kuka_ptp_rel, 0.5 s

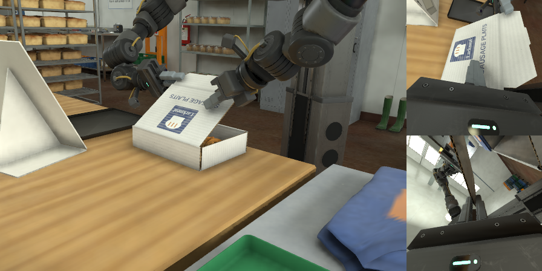R joints 52 9 -96 55 -50 72 -48, 362 46 162, -62 78 10, -50 -29 -82, 10. L joints 54 67 -123 122 17 -7 -138, 341 230 133, 39 -72 -57, -88 -48 0, 0. Torso joints 887. Base. Camera 611 986 305, -31 -90 -30, -95 31 3

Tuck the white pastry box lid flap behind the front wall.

R: PTP_REL {A1 0.86, A2 0.98, A3 -2.48, A4 2.53, A5 4.81, A6 -1.48, A7 -7.20}
R: GRIP(0.0)
L: PTP_REL {A1 -0.07, A2 0.41, A3 0.06, A4 0.37, A5 0.21, A6 -0.20, A7 0.06}
